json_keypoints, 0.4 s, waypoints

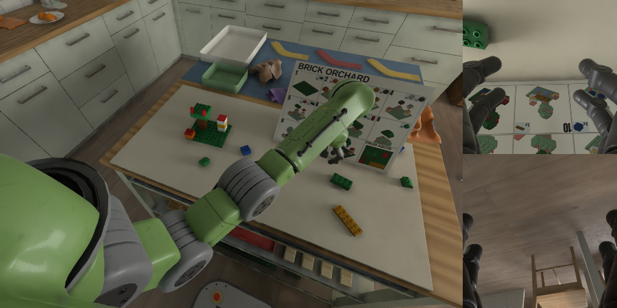R 157 -590 817, -6 -20 -98, 96 -27 0, 126, tips 18 -74 147, 18 74 147, -18 74 147, -18 -74 147. L 612 -61 965, 20 0 -98, 4 100 1, 76, tips 18 46 147, 18 -46 147, -18 -46 147, -18 46 146. Base. Head 24 52. Camera 101 28 1509, 56 25 -79, 40 -92 0
{"right": {"points": [163.6, -565.3, 934.2, 86.5, -569.6, 816.9, 227.0, -609.5, 816.9], "thumb": [18.4, -73.9, 146.7], "index": [18.4, 73.7, 146.7], "middle": [-18.4, 73.7, 146.7], "ring": [-18.4, -73.7, 146.7]}, "left": {"points": [588.3, -61.5, 1083.1, 613.8, -13.6, 965.9, 609.9, -109.2, 965.0], "thumb": [18.3, 45.8, 146.7], "index": [18.4, -45.9, 146.5], "middle": [-18.4, -45.7, 146.6], "ring": [-18.4, 45.9, 146.4]}, "base": [0.0, 0.0, 0.000], "head": [0.411, 0.909]}

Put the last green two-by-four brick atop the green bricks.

{"right": {"points": [163.7, -565.5, 934.1, 86.6, -569.8, 816.7, 227.1, -609.7, 816.8], "index": [18.4, 73.6, 146.7], "middle": [-18.4, 73.6, 146.7], "ring": [-18.4, -73.6, 146.7]}, "left": {"points": [583.8, -168.0, 1041.0, 617.8, -126.1, 923.6, 597.2, -219.7, 923.3], "thumb": [18.3, 45.5, 146.7], "index": [18.4, -46.2, 146.5], "middle": [-18.4, -46.3, 146.6], "ring": [-18.4, 46.2, 146.4]}, "head": [0.413, 0.909]}
